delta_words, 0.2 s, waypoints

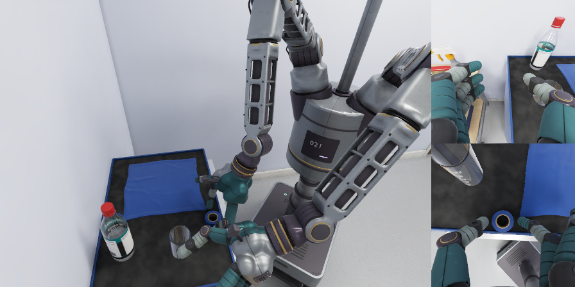R 11 801 592, -37 93 -8, -26 -2 96, 78, tips 0 -54 232, 37 165 206, 0 52 235, -37 164 206. L -55 672 304, -88 43 -19, -21 0 98, 110, tips 0 71 232, 37 -68 235, 0 -68 235, -37 -68 235. Camera 834, 1 61 79, 100 -2 0

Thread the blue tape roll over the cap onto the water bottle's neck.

R down 6 tipaway 0 open 1t500500500i500500500m500500500r500500500 L right 0 tipaway 0 open 1t500500500i500500500m500500500r500500500
